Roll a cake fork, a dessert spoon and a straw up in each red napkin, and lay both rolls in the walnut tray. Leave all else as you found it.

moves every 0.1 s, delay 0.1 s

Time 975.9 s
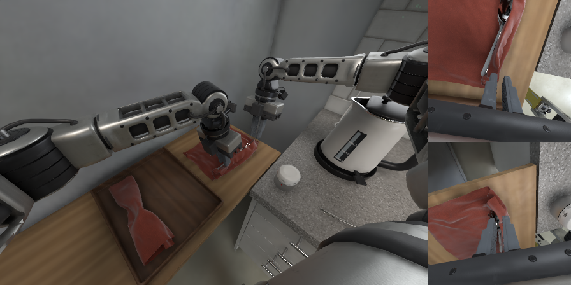C545 R538596353493597475570487430006e591527316 L509596324520598502571487431010e436544285 E478545

R522505488501499494494 L514507485497500497490
R517508489501499494500 L511509488498500498500
R512511492500499494500 L508512491498500498500
R508515495499500495500 L506514494498500498500
R504516497499500497500 L503515497498500498500
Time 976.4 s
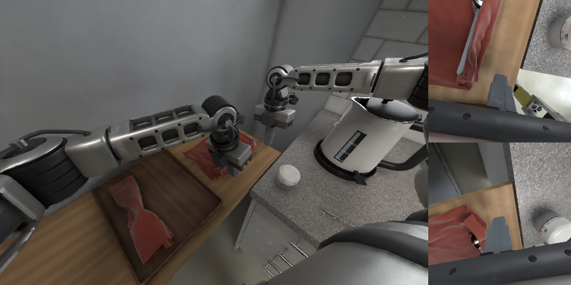C545 R546601348503597476570481431000e595528313 L514602318524597498571481432000e438549284 E478545

R502514498500500498500e496501503 L501513498
R500509499 L500509499499500499500
R499504500
hold
hold
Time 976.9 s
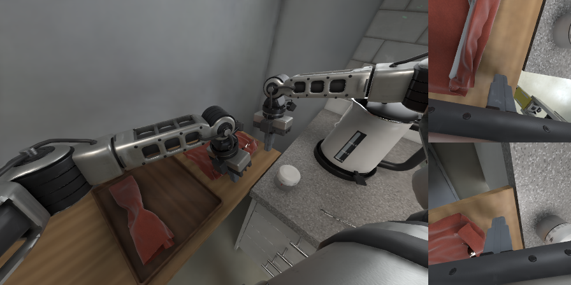C545 R547606347505597476569479431000e593529314 L515606317526597497570479432000e438551283 E478545

hold
L500500501501500500500
L500501503502500501500
L500501505502500502500
L501500506503500502500
L501500507503500503500
